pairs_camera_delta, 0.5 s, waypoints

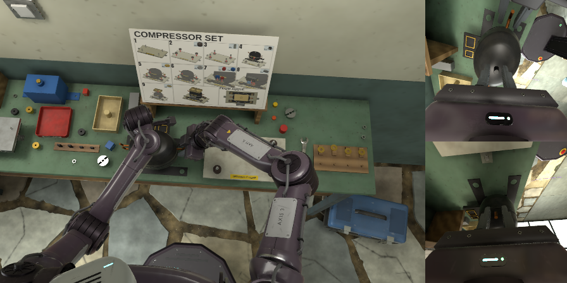R -106 28 1299, -50 25 83, -6 95 -32, 25. L -209 2 1248, 0 32 95, 12 94 -32, 27. Base. Camera 1339, 0 -32 -95

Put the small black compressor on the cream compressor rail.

R: position x=+0 y=+0 z=+0 grip=-3 | L: position x=+0 y=+0 z=+0 rotation rx=+0.1 ry=+0.0 rz=+0.0 grip=-27 | base forward=+0 left=+0 turn_left=+0.0
